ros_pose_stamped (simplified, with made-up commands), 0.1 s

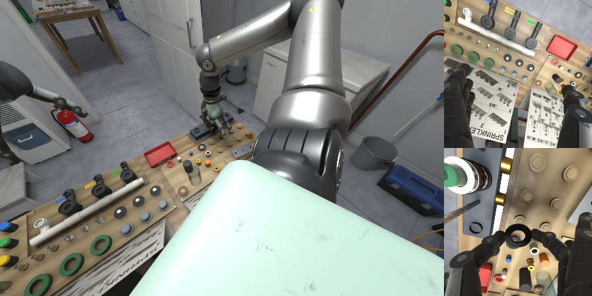R 420 -492 95, 1 0 -100, -100 0 -1, 34, tips 0 -26 145, 23 89 140, 0 25 146, -23 79 145. L 556 -67 363, 0 0 -100, 0 -100 0, 126, tips 0 76 145, 23 -74 147, 0 -74 147, -23 -74 147. Camera 95 -67 621, 33 -52 -79, -84 -54 0
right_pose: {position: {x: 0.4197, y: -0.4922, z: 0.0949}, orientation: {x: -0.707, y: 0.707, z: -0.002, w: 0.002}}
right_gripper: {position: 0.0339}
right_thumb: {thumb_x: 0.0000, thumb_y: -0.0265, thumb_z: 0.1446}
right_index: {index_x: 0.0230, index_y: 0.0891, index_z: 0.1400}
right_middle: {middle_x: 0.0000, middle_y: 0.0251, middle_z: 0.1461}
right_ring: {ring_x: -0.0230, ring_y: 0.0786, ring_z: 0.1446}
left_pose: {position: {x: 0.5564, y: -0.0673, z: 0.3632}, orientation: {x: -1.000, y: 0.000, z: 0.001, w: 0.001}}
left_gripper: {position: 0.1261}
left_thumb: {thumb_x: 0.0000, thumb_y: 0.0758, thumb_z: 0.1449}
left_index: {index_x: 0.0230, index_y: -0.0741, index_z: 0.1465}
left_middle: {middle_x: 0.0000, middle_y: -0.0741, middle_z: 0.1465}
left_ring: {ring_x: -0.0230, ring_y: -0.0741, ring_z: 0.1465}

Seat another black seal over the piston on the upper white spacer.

right_pose: {position: {x: 0.4229, y: -0.5039, z: 0.1303}, orientation: {x: -0.707, y: 0.708, z: -0.001, w: 0.001}}
right_gripper: {position: 0.0191}
right_thumb: {thumb_x: 0.0000, thumb_y: -0.0184, thumb_z: 0.1426}
right_index: {index_x: 0.0230, index_y: 0.0892, index_z: 0.1401}
right_middle: {middle_x: 0.0000, middle_y: 0.0130, middle_z: 0.1430}
right_ring: {ring_x: -0.0230, ring_y: 0.0787, ring_z: 0.1445}
left_pose: {position: {x: 0.5564, y: -0.0674, z: 0.3630}, orientation: {x: -1.000, y: 0.000, z: 0.001, w: 0.001}}
